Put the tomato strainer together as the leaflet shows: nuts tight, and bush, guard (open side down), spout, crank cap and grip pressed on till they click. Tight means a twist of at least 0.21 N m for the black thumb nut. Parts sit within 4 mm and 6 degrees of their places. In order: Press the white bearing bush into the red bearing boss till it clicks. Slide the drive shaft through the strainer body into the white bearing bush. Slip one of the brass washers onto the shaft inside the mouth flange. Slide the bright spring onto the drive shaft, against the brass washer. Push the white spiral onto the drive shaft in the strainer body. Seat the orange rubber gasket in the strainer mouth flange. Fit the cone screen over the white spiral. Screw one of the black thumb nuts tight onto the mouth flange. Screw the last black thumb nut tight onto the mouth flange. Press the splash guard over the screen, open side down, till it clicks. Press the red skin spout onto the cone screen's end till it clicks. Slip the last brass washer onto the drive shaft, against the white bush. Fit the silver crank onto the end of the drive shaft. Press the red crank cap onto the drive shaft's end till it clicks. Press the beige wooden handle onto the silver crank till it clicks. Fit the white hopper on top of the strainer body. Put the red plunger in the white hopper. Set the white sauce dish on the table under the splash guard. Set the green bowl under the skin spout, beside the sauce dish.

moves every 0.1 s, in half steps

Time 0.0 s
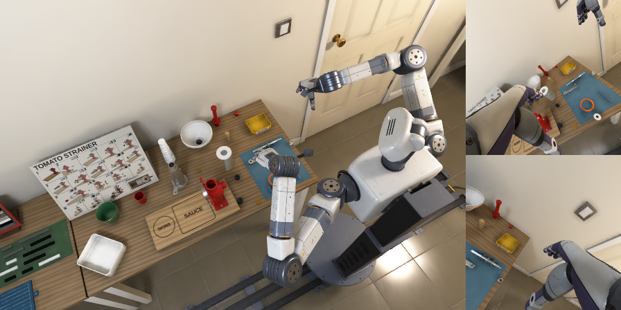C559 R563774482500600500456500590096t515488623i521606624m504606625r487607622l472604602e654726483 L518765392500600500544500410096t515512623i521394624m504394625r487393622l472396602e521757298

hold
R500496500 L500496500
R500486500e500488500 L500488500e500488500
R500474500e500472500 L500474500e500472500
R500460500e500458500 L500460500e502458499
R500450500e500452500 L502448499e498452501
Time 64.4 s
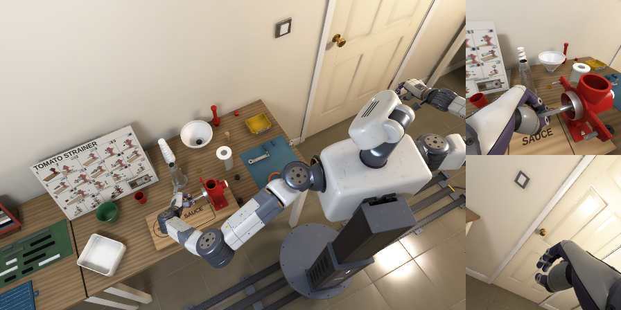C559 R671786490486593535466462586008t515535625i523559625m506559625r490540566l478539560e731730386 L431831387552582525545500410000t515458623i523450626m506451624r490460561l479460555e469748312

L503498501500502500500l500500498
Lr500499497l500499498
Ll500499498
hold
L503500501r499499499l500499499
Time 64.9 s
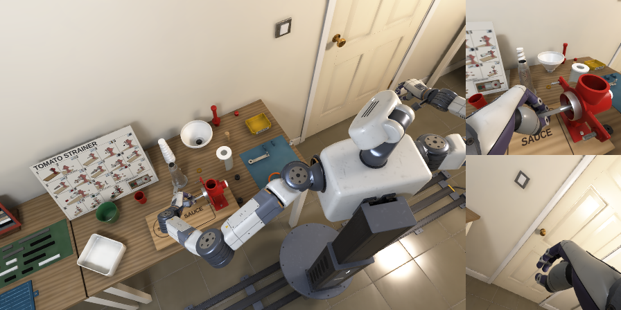C559 R671786490486593535466462586008t515535625i523559625m506559625r490540566l478539560e731730386 L431831387552582525544500410000t515458623i523450626m506452624r490459557l478459552e469747312

L505500504
L505502506r500499499l500499499
L508502507r500498499
L510500506
L509500504
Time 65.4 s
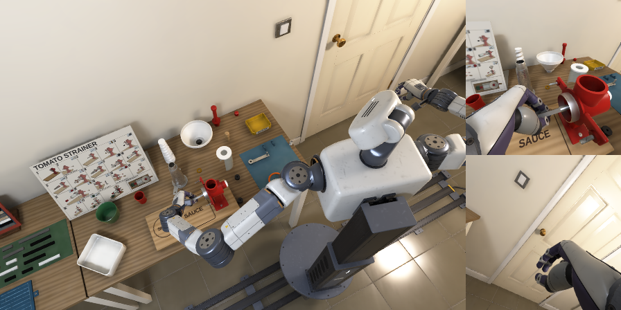C559 R671786490486593535466462586008t515535625i523559625m506559625r490540566l478539560e731730386 L433831388552582525544500410000t515458623i523450626m506452624r490457556l478458551e469747312

L509498504
L508498503
L506498503
L507500505t500489497
L507500505
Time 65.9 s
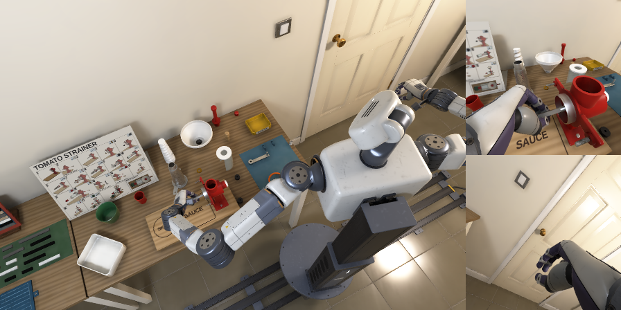C559 R671786490486593535466462586008t515535625i523559625m506559625r490540566l478539560e731730386 L435831389552582525544500410000t515459624i523450626m506452624r490457556l478458551e469747311

L509500504t500489496
L509498504
L509500504
L509500504e504506495
L508500503
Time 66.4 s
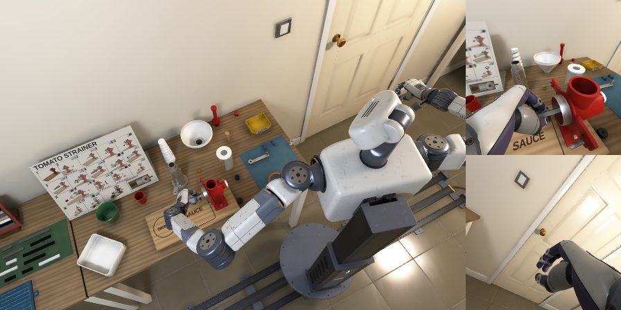C559 R671786490486593535466462586008t515535625i523559625m506559625r490540566l478539560e731730386 L437831390552582525544499410000t515458623i523450626m506451624r490457556l478458551e470747311

L509498504
L509498504
L511500503
L511500503
L509500504
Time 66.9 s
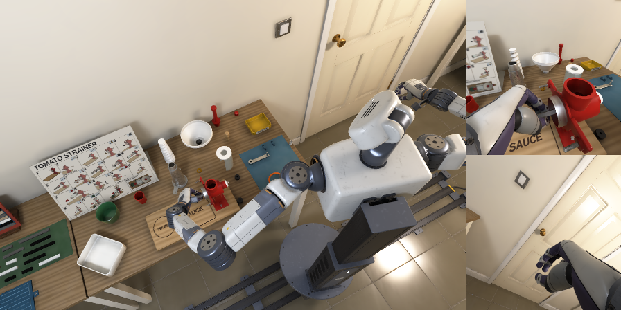C559 R671786490486593535466462586008t515535625i523559625m506559625r490540566l478539560e731731386 L439831391552582525544500410000t515458623i523450626m506452624r490457556l478458551e470746310

L509500504
L509500504
L509500504
L509500504
L509500504t499489496
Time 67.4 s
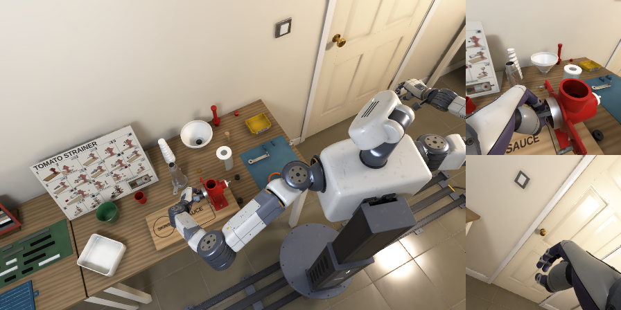C559 R671786490486593535466462586008t515535625i523559625m506559625r490540566l478539560e731731386 L441831393552582525544500410000t515458623i523450626m506451624r490457556l478458551e470746310

L507500505
L504500503
hold
hold
L502500495t500495498i499505498m500502499
L500500491t499500500i500501500m500501500
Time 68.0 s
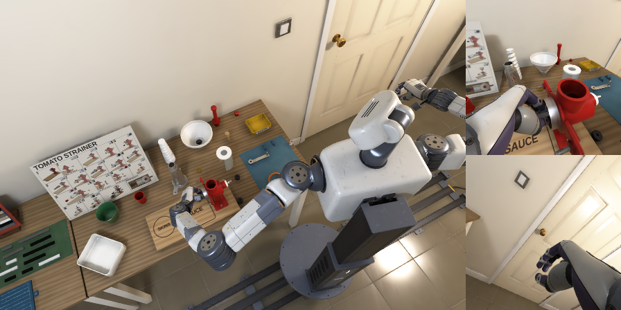C559 R671786490486593535466462586008t515535625i523559625m506559625r490540566l478539560e731731386 L442831393552582525544500410000t515459624i524449626m506451624r490457556l478458551e471746310

L488498486t500502500i500498500m500498500
L472496481t500504500i501493501m500495500
L458494475t500510500i499489498m500487501r500501502l500501501
L453492470i500487498m500487501r500504504l501502505
L456488467t500507501i500486498m500490501r500501505l500501504e501510502
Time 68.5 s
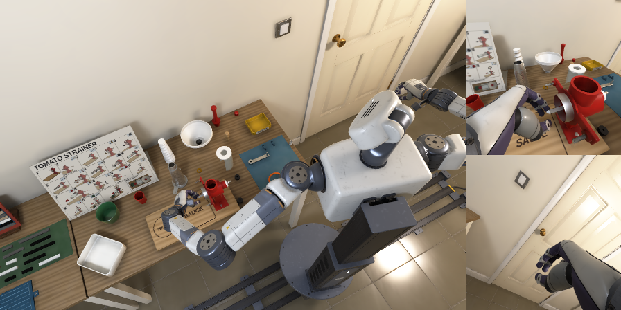C559 R671786490486593535466462586008t515535625i523559625m506559625r490540566l478539560e731731386 L434830387552582525544500410016t515468624i524436625m506438625r490459559l478460554e470746310

L462488466i500496499r500501503l501502504e504508498
L480492470r500499504l501501504e504504495
L495498478t500501500i500504500l501501504
L503502487r500499503
L502502495r500500502
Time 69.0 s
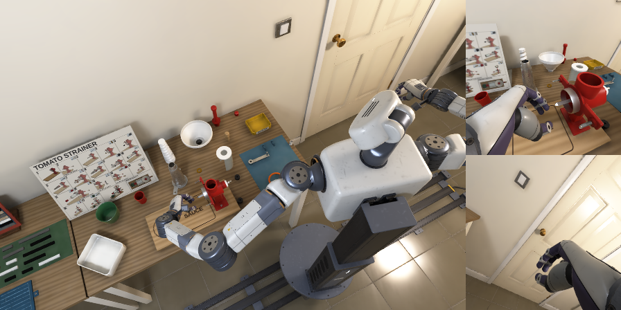C559 R671786490486593535466462586008t515535625i523559625m506559625r490540566l478539560e731730386 L431829382552582525544500410021t515471624i524435625m506436625r490458564l479461559e471747309

Ll500500501
Lr500501501
Lr500501501
hold
L502500504501498502500
L504500503
L504500503
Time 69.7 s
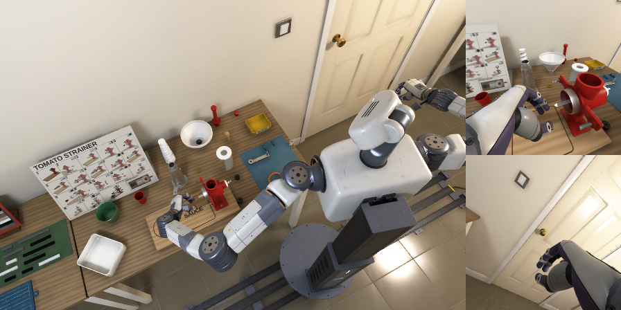C559 R671786490486593535466462586008t515535625i523559625m506559625r490540566l478539560e731730386 L431829382551582526545500411021t515471624i524435625m506436625r490460566l479461560e471747309

L504500503
L504500503
L505498502
L505496502
L505496502
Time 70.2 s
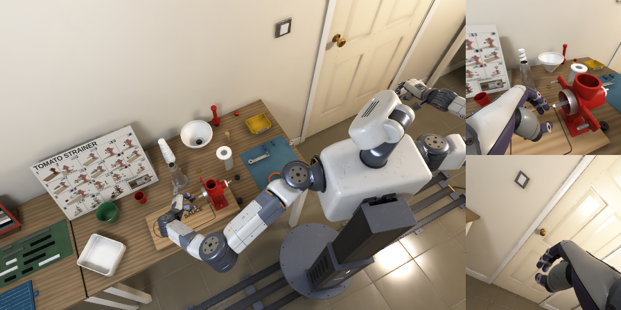C559 R671786490486593535466462586008t515535625i523559625m506559625r490540566l478539560e731730386 L432828383551582526545500410021t515471624i524435625m506436625r490460566l479461560e472746308

L505496504
L506496503
L506498503
L508500503
L506502503
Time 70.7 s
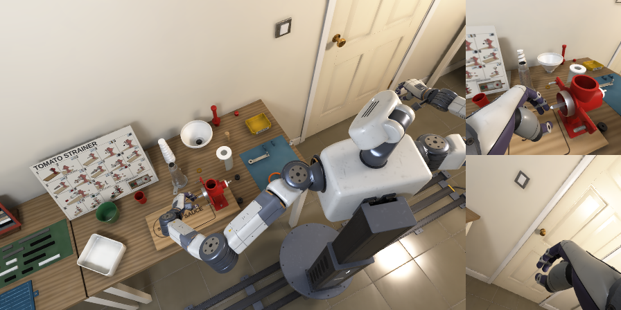C559 R671786490486593535466462586008t515535625i523559625m506559625r490540566l478539560e731730386 L434828384551582526545500410021t515471624i524435625m506436625r490460566l479461560e472745308

L506502503
L508500503
L508498503
L506498503
hold
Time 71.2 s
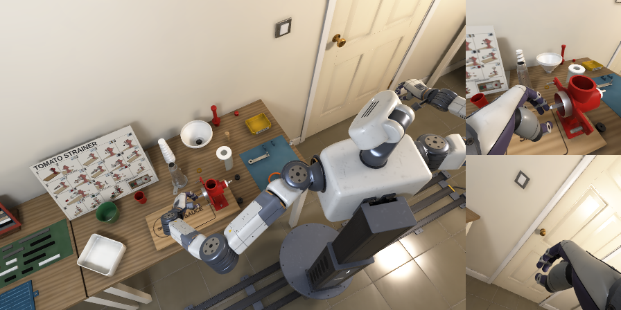C559 R671786490486593535466462586008t515535625i523559625m506559625r490540566l478539560e731730386 L435828384551582526545500411021t515471624i524435625m506436625r490460566l479461560e473745307

L504500503
L504502503
L505502502
L505502502
hold
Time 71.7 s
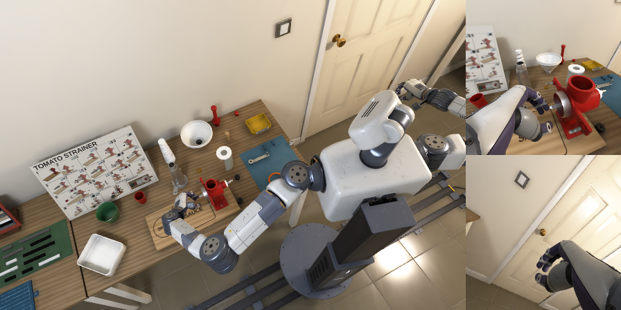C559 R671786490486593535466462586008t515535625i523559625m506559625r490540566l478539560e731730386 L436828385551582526545500411021t515471624i524436625m506436625r490460566l479461560e473745307

hold
hold
L503500501502502499500
L503500501501502497500
L503498501
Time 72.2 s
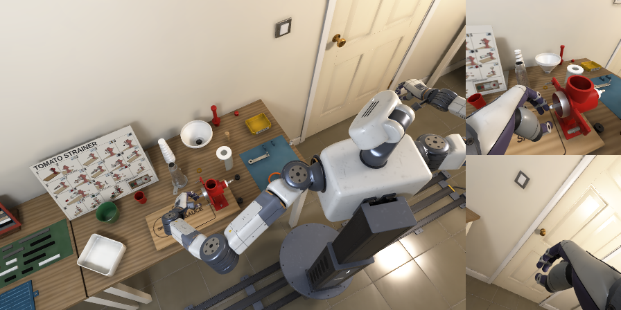C559 R671786490486593535466462586008t515535625i523559625m506559625r490540566l478539560e731730386 L436828385552581526544500410021t515471624i524435625m506436625r490460566l479461560e473745307

L503496501i500500501
L503496501
L505498502
L505502502
L505502502
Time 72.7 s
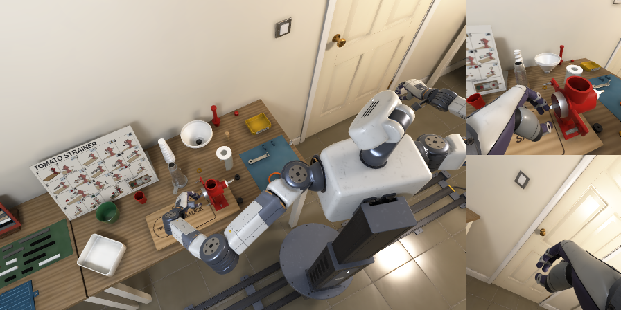C559 R671786490486593535466462586008t515535625i523559625m506559625r490540566l478539560e731730386 L437828385552581526544500410021t515471624i523435626m506436625r490460566l479461560e473745307

L504502503
Li500499499
hold
hold
hold
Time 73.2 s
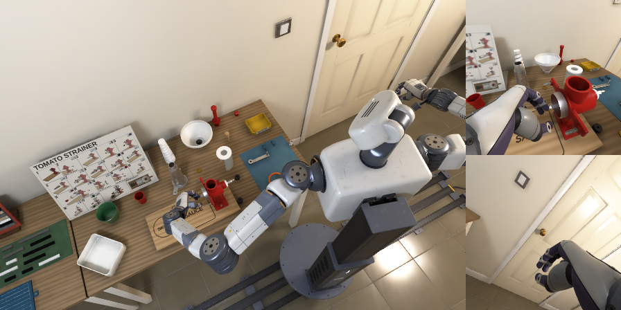C559 R671786490486593535466462586008t515535625i523559625m506559625r490540566l478539560e731730386 L437828385552581526544500410021t515471624i523435625m506436625r490460566l479461560e473745307

L492474497
L482448500498496505500i501500500
L472434516495484516500i501501500
L469440536494474528500t500503500i500498500m500497500e508438485
L475458551491468531500e500438500
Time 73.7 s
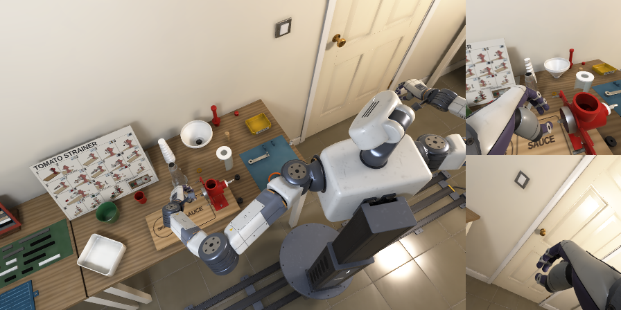C559 R671786490486593535466462586008t515535625i523559625m506559625r490540566l478539560e731730386 L431816389538588528554504416024t515473624i524434625m506434625r490460566l479461560e473735305

L479474556491468531500t500503500i500497500m500496500
L484486556493470530500t500502500
L485494550494474528500t500502500i500498500m500498500
L490498546497478524500t500502500
L492498540496478522500t500503500i500498500m500498500e463436576
